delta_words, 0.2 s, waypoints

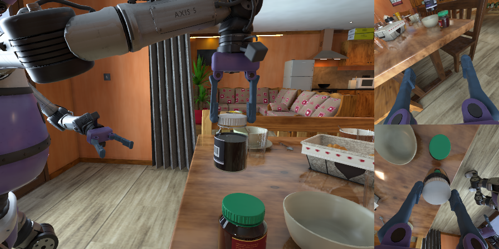R 93 70 426, 0 100 0, -100 0 6, 58. L -244 232 696, 77 31 -56, -59 0 -81, 100. Camera 317, 0 21 98, 100 0 0

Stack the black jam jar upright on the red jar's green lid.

R right 4 down 2 near 80 tipaway 0 close 10 L right 0 tipaway 0
